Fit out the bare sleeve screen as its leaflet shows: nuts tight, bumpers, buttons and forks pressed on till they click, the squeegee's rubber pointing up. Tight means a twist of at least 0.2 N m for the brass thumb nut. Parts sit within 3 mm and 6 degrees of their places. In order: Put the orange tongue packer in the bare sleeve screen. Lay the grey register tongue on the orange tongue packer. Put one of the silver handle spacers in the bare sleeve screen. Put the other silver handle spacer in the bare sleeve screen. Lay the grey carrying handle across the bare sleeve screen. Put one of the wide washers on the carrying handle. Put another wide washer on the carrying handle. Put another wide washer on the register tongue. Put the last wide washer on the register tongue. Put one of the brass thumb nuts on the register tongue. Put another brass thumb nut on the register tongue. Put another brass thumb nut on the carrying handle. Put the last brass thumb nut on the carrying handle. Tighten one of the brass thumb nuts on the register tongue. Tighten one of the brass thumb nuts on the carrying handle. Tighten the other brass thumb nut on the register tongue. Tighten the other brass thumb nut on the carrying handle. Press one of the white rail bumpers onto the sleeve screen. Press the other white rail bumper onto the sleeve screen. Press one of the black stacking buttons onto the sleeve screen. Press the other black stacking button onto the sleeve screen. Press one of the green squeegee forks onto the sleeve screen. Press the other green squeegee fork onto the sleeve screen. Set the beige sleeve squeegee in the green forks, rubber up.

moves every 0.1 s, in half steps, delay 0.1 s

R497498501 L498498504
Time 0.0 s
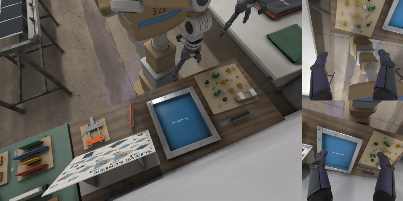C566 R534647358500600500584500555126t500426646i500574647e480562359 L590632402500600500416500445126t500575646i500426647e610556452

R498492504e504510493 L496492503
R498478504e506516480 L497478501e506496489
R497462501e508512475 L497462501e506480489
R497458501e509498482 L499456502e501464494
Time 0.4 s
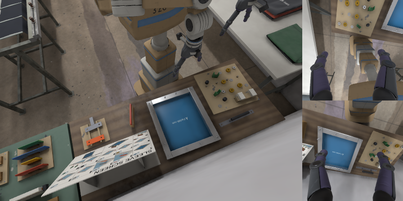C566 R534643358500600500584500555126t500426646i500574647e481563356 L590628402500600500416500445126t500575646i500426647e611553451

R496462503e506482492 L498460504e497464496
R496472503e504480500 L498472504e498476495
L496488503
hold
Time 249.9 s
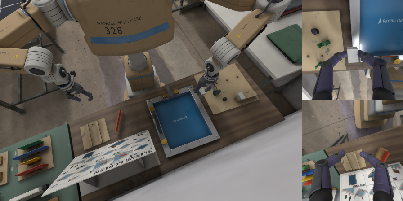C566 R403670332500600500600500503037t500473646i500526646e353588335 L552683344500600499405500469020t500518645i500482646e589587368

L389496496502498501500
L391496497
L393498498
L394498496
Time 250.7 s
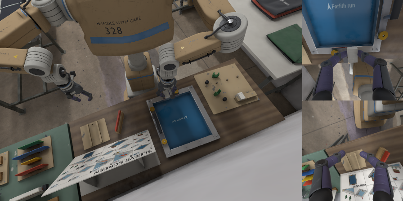C566 R402670332500600500600500503037t500473646i500526646e353588335 L504683341500600501405501469020t500518645i500482646e548591347

L406520498
L428534501
L461546502
L487544500
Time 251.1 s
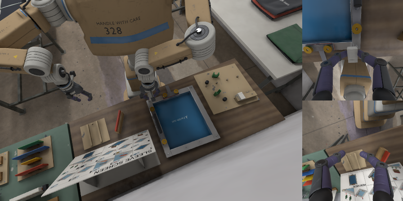C566 R402670332500600500600500503037t500473646i500526646e353588335 L486689341501600501405501468020t500518645i500482646e532597346

L497534501
L503518504
L503504504
hold
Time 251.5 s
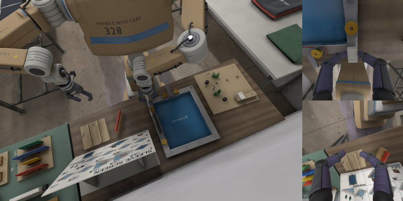C566 R403670332500600500600500503037t500473646i500526646e353588335 L485696341500600501405500469020t500518645i500482646e531601346

hold
L502498501
hold
hold
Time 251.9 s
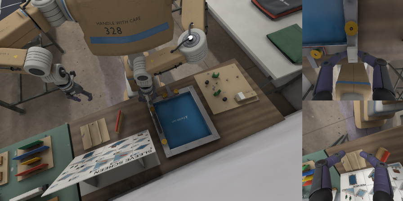C566 R402670332500600500600500503037t500473646i500526646e353588335 L485696340500600500405500469020t500518645i500482646e531601346

hold
L501500503
L502506501499500502500
L502508501
L502508501
L502508501
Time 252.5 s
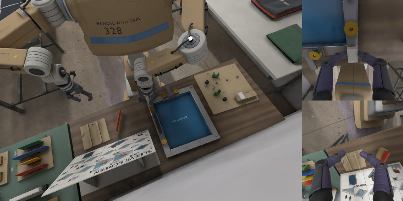C566 R402670332500600500600500503037t500473646i500526646e353588335 L485697340500600500405500469020t500518645i500482646e531602347

L501508503
L501508503
L503510504
L503508504
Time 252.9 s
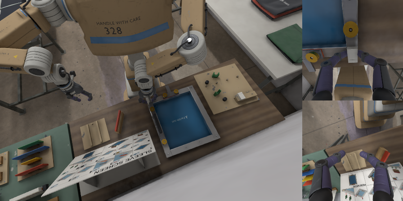C566 R402670332500600500600500503037t500473646i500526646e353588335 L485700340499600500405500469020t500518645i500482646e531603347

L502508501
L502506501
L504502502
L504500502
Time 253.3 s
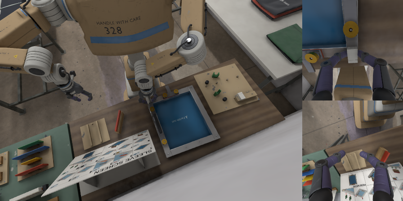C566 R403670332500600500600500503037t500473646i500526646e353588335 L485700340500600500405500469020t500518645i500482645e531604347

L502496501
L501494503
hold
hold
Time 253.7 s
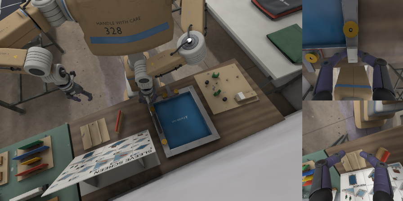C566 R403670332500600500600500503037t500473646i500526646e353588335 L485700340499600500405500469021t500519645i500481646e531603347

Lt500487495i500520492
Lt500496499i500506498
Lt500501500i500499500
Lt500503500i500497500
L503494504t500505500i500495500
L503480504t500510500i500491500
L512468504t500508500
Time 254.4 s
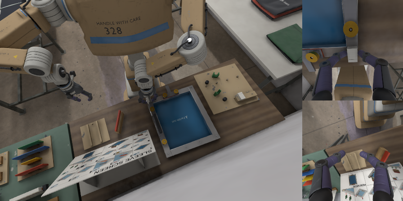C566 R402670332500600500600500503037t500473646i500526646e353588335 L485699340499600500405500469029t500522646i500477646e531603347

L537464503i500495500
L566468503
L590480504
L604488504
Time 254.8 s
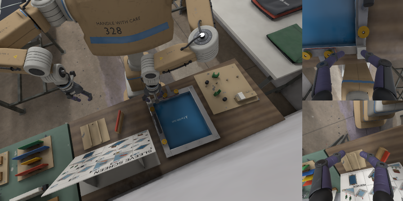C566 R402670332500600500600500503037t500473646i500526646e353588335 L495692340499600500405499469042t500529646i500471646e540598346

L606492504
L605496505
L607498506501502498500
L606496504
